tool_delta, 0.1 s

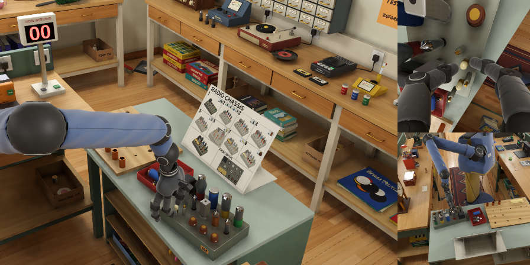R -18 1046 1183, 11 97 21, -59 23 -77, 45, tips 0 -21 176, 15 21 178, -15 72 178. Base. Camera 1127, 3 53 85, 100 -6 0

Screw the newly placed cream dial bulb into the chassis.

R501502500499489457501t500500500i500500499m500500500 B500500500
